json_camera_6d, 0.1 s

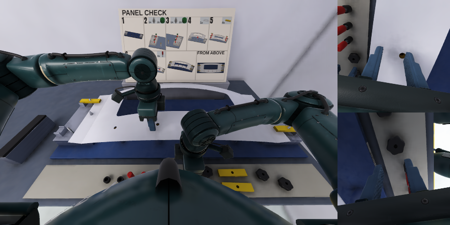R 61 175 386, -1 69 72, 1 72 -69, 37. L -56 37 410, 1 70 72, 3 -72 70, 37. Base. Head 0 46. Camera 492, 0 -70 -72
{"right": {"position": [0.061, 0.175, 0.386], "rotation": [1.000, -0.004, 0.015, 0.013, 0.720, -0.693], "gripper": 0.037}, "left": {"position": [-0.056, 0.037, 0.410], "rotation": [-0.999, -0.017, 0.028, 0.032, -0.715, 0.698], "gripper": 0.037}, "base": [0.000, 0.000, 0.000], "head": [0.000, 0.798]}

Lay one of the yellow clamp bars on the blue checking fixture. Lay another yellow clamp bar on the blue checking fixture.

{"right": {"position": [0.061, 0.176, 0.386], "rotation": [1.000, -0.004, 0.015, 0.013, 0.721, -0.693], "gripper": 0.037}, "left": {"position": [-0.056, 0.037, 0.410], "rotation": [-0.999, -0.018, 0.028, 0.032, -0.715, 0.698], "gripper": 0.037}, "base": [0.000, -0.032, 0.000], "head": [0.000, 0.798]}
